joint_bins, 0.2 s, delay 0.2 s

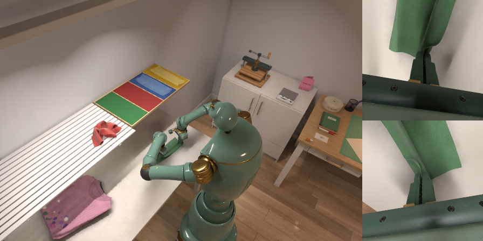R joints 72 32 -87 104 97 -103 35, 437 -121 835, 2 -1 -100, 94 -35 2, 2. L joints 72 26 -84 96 99 -104 11, 463 96 837, 1 0 -100, -100 1 -1, 2. Torso joints 319. Base. Camera -210 963 2302, 37 -61 -70, -81 -58 8

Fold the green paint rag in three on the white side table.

127 125 128 117 126 132 144 6 127 124 128 117 127 132 146 2 128 128 128 128
